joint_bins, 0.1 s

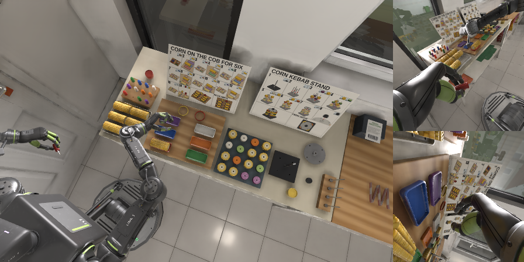R joints 81 1 -102 70 17 -87 32, 635 -39 119, 41 -79 -46, 88 47 0, 26, tips 15 27 125, 23 67 125, 6 68 125, -10 40 66, -21 39 59. L joints 59 131 -78 138 144 -37 -32, 228 321 185, -8 -45 -89, -95 30 -7, 12, tips 15 -33 124, 24 -60 126, 6 -60 125, -10 -43 56, -22 -41 51. Torso joints 355. Base. Camera 454 -337 1159, 21 15 -96, 57 -82 0

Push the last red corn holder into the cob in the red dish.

128 128 128 128 128 128 128 70 128 128 128 128 128 128 128 128 128 128 128 128 128 128 128 130 131 124 127 130 124 129 0 128 128 128 128 128 128 128 128 128 128 128 128 128 128 128 129 128 128 128
